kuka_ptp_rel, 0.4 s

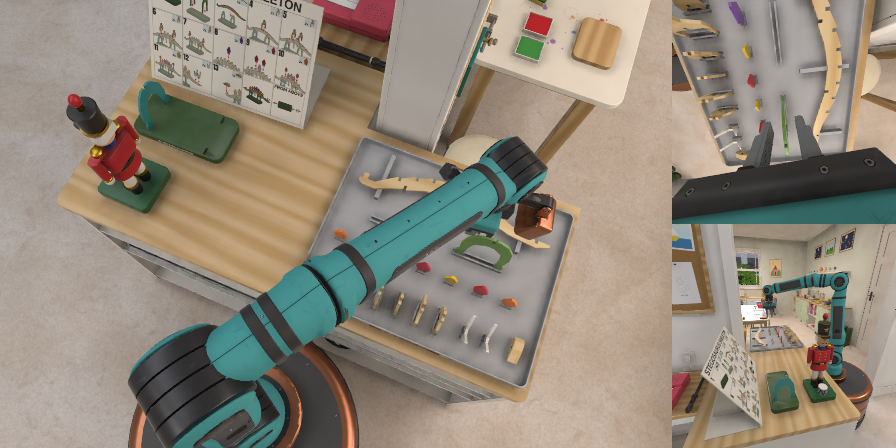R joints 31 0 102 0 77 52, 571 -302 195, 0 1 -100, 99 12 0, 31. Base. Camera 135 -189 1146, 32 13 -94, 39 -92 1

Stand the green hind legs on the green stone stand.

PTP_REL {A1 2.99, A2 2.07, A3 -0.42, A4 -0.15, A5 -1.55, A6 1.11}
